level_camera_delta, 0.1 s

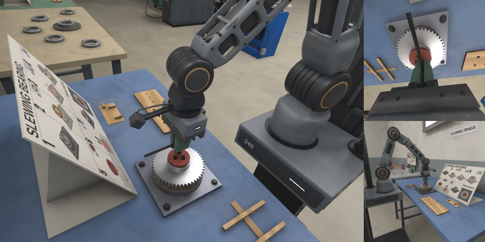R 26 370 366, -1 100 -1, -55 0 84, 5. Base. Camera 482, 5 63 77, 100 -8 0

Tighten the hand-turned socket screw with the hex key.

R500502500500504500496 B500500500
